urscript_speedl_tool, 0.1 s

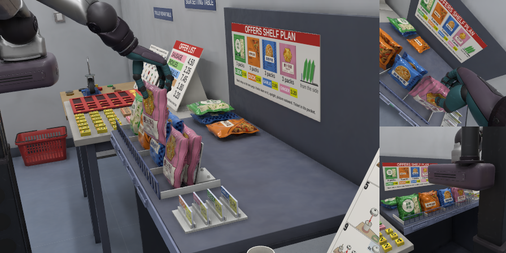R -120 270 1203, 2 100 0, 88 -2 47, 27, tips 16 25 124, 21 67 125, 4 67 125, -13 66 122, -27 65 109. Base. Camera 527, -3 30 95, 100 8 0

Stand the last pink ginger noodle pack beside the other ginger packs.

speedl(in_tool([-0.019, -0.016, 0.143, 0.00, 0.02, 0.07]), a=5)
rq_move(223)
set_thumb([0.000, 0.000, 0.000])
set_index([0.000, 0.000, 0.000])
set_middle([0.000, 0.000, 0.000])
set_ring([0.000, 0.000, 0.000])
set_little([0.000, 0.000, 0.000])
set_base([0.000, 0.000, 0.00])
